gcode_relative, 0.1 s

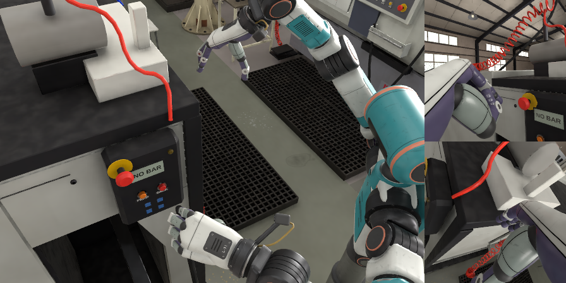R 505 17 1766, 0 0 -100, 100 0 0, 93, tips 15 -10 122, 21 103 119, 4 105 123, -13 105 119, -28 102 98. L 476 382 1683, 70 -53 -48, -69 -31 -65, 0, tips 21 -45 80, 18 -50 119, 6 -37 87, -9 -32 78, -19 -32 71. Camera 305 750 2262, 21 -69 -70, -96 -30 0

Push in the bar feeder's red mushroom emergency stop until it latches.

T2 G91 G1 X16.4 Y-1.7 Z-8.8 A-2.5 B-3.3 C0.5 S0.0
